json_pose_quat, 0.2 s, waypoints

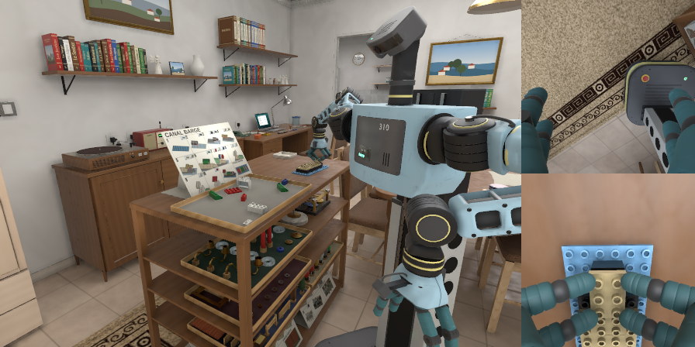R -118 -738 31, -1 0 -100, -52 85 1, 19, tips 19 -17 108, 19 18 108, -19 17 108, -19 -17 108. L 283 343 -1, 0 0 -100, 0 -100 0, 112, tips 19 66 131, 19 -66 131, -19 -66 131, -19 66 131. Base. Camera 663 667 421, -29 -92 -27, -95 31 -2
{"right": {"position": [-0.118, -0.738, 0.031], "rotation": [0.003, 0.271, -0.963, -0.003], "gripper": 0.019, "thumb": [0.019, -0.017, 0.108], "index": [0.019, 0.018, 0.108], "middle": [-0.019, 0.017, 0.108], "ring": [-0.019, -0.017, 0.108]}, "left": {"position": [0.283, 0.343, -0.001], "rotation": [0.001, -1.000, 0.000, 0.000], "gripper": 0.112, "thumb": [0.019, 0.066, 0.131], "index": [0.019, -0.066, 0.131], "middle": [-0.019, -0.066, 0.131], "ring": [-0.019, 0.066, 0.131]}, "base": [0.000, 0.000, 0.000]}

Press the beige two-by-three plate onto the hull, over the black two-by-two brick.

{"right": {"position": [-0.119, -0.737, 0.026], "rotation": [0.006, 0.271, -0.962, -0.005], "gripper": 0.004, "thumb": [0.019, -0.015, 0.107], "index": [0.019, 0.015, 0.107], "middle": [-0.019, 0.014, 0.106], "ring": [-0.019, -0.014, 0.107]}}
